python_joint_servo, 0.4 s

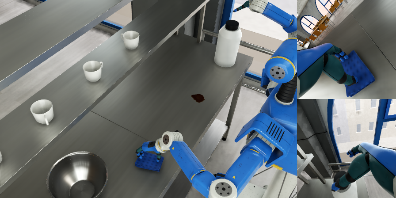R joints 136 116 -94 118 -123 114 -49, 415 -548 418, 71 -28 -64, -37 -93 0, 96, tips 15 -13 123, 21 106 124, 4 106 125. L joints 22 90 -25 120 60 -62 55, 524 375 34, 0 0 -100, -99 -16 0, 67, tips 15 -6 124, 21 -87 125, 4 -89 125. Torso joints 549. Camera 116 1158 1286, 34 -63 -70, -88 -47 0
right.servo_j([2.367, 2.021, -1.646, 2.054, -2.151, 1.993, -0.850])
right.gripper.move(0.096)
right.move_thumb(0.015, -0.013, 0.123)
right.move_index(0.021, 0.106, 0.124)
right.move_middle(0.004, 0.106, 0.125)
left.servo_j([0.389, 1.573, -0.435, 2.097, 1.040, -1.080, 0.951])
left.gripper.move(0.067)
left.move_thumb(0.015, -0.006, 0.124)
left.move_index(0.021, -0.087, 0.125)
left.move_middle(0.004, -0.089, 0.125)
torso.move(0.549)

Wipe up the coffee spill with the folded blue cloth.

right.servo_j([2.367, 2.018, -1.646, 2.053, -2.151, 1.993, -0.849])
right.move_thumb(0.015, -0.013, 0.122)
left.servo_j([0.387, 1.579, -0.432, 2.098, 1.049, -1.074, 0.940])
left.gripper.move(0.072)
left.move_thumb(0.015, -0.002, 0.124)
left.move_index(0.021, -0.091, 0.125)
left.move_middle(0.004, -0.091, 0.125)
